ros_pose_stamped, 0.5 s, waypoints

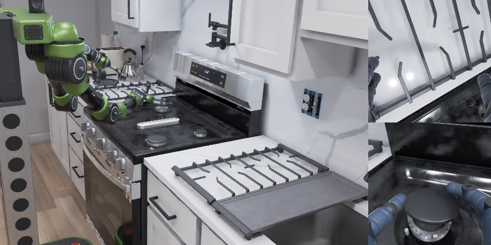R 733 305 36, 93 19 -30, 24 -96 13, 58, tips 0 -39 145, 12 30 146, -12 43 147. L 527 587 124, 43 15 -89, 85 -41 34, 126, tips 0 75 145, 12 -74 147, -12 -74 147. Base. Camera -271 -1754 725, 46 82 -34, 88 -48 3
right_pose: {position: {x: 0.7328, y: 0.3054, z: 0.0360}, orientation: {x: -0.796, y: -0.135, z: -0.590, w: 0.017}}
right_gripper: {position: 0.0585}
right_thumb: {thumb_x: 0.0000, thumb_y: -0.0389, thumb_z: 0.1452}
right_index: {index_x: 0.0115, index_y: 0.0299, index_z: 0.1460}
right_middle: {middle_x: -0.0115, middle_y: 0.0433, middle_z: 0.1468}
left_pose: {position: {x: 0.5273, y: 0.5871, z: 0.1241}, orientation: {x: 0.808, y: 0.542, z: 0.225, w: 0.060}}
left_gripper: {position: 0.1261}
left_thumb: {thumb_x: 0.0000, thumb_y: 0.0752, thumb_z: 0.1452}
left_index: {index_x: 0.0115, index_y: -0.0741, index_z: 0.1465}
left_middle: {middle_x: -0.0115, middle_y: -0.0741, middle_z: 0.1465}
base: {forward: 0.0000, left: 0.0000, turn_left: 0.000}

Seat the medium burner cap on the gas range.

right_pose: {position: {x: 0.7347, y: 0.3094, z: 0.0266}, orientation: {x: -0.796, y: -0.136, z: -0.589, w: 0.018}}
right_gripper: {position: 0.0442}
right_thumb: {thumb_x: 0.0000, thumb_y: -0.0299, thumb_z: 0.1442}
right_index: {index_x: 0.0115, index_y: 0.0299, index_z: 0.1461}
right_middle: {middle_x: -0.0115, middle_y: 0.0284, middle_z: 0.1450}
left_pose: {position: {x: 0.5207, y: 0.6002, z: 0.1208}, orientation: {x: 0.798, y: 0.556, z: 0.225, w: 0.057}}
left_thumb: {thumb_x: 0.0000, thumb_y: 0.0747, thumb_z: 0.1456}
base: {forward: 0.0000, left: 0.0002, turn_left: 0.000}
